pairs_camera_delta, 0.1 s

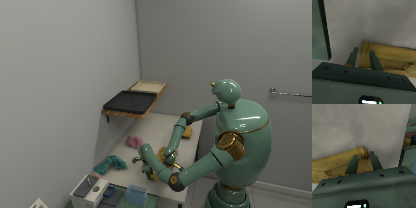R 75 478 1252, -5 86 51, -31 47 -83, 36. L -37 470 1276, 13 88 45, 30 -46 83, 35. Base. Camera 1010, -3 -90 -43

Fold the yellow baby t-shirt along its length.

R: position x=+0 y=+8 z=+4 rotation rx=+0.0 ry=-0.3 rz=-0.3 | L: position x=+1 y=+8 z=+4 | base forward=+0 left=+0 turn_left=+0.0
